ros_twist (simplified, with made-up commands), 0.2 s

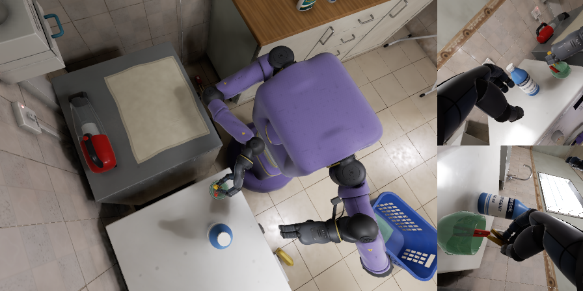R 552 97 118, 89 -11 -45, 25 93 26, 10, tips 17 26 106, 26 51 107, 7 52 107. L 428 313 242, 25 -7 -96, -93 25 -26, 44, tips 17 -10 105, 26 -70 107, 7 -70 107. Camera 689 118 990, -22 -19 -96, -89 44 12

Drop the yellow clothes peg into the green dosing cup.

right_twist: {linear: {x: -0.001, y: 0.023, z: -0.077}, angular: {x: 0.00, y: 0.00, z: 0.00}}
right_gripper: {position: 0.000}
right_thumb: {thumb_x: 0.000, thumb_y: 0.000, thumb_z: 0.000}
right_index: {index_x: 0.000, index_y: 0.000, index_z: 0.000}
right_middle: {middle_x: 0.000, middle_y: 0.000, middle_z: 0.000}
left_twist: {linear: {x: 0.000, y: 0.000, z: 0.000}, angular: {x: 0.00, y: 0.00, z: 0.00}}
left_gripper: {position: 0.044}
left_thumb: {thumb_x: 0.000, thumb_y: 0.000, thumb_z: 0.000}
left_index: {index_x: 0.000, index_y: 0.000, index_z: 0.000}
left_middle: {middle_x: 0.000, middle_y: 0.000, middle_z: 0.000}
